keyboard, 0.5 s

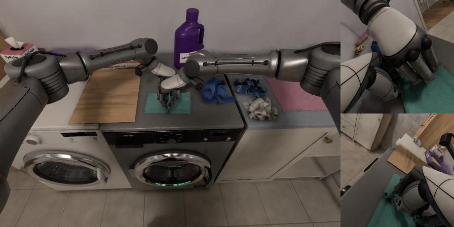R -7 522 504, -3 100 -1, -100 -3 2, 0, tips 18 45 132, 24 62 135, 6 61 134, -11 58 131. L -8 523 585, 4 100 0, -100 4 2, 1, tips 18 -45 132, 25 -63 135, 7 -62 134, -11 -59 131. Base. Head 0 49. Camera 548, 0 76 65, 100 0 0

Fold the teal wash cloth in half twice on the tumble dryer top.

R> a17 r56 s4 x1 L> a18 r56 s5 j3 x1 thumb 1 -1 1 index -1 1 0 ring 0 2 0
